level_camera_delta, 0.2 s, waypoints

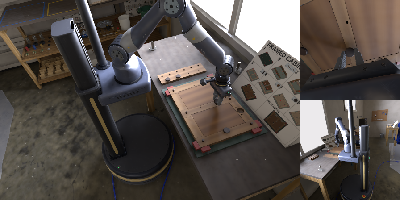R 265 781 676, 0 100 0, -31 0 95, 28. Base. Camera 846, -8 74 67, 99 10 0

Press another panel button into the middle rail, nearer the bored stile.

R500500501500500500472
